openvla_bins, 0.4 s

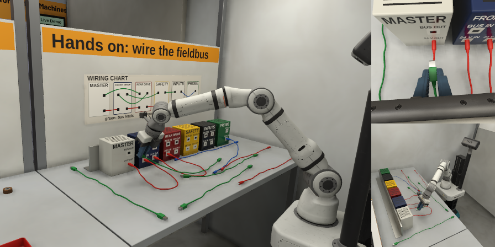R -185 130 1217, -41 77 48, 64 -13 76, 14. Base. Camera 510, 6 -98 -21

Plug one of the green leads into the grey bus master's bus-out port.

103 129 152 127 138 131 0 128 128 128
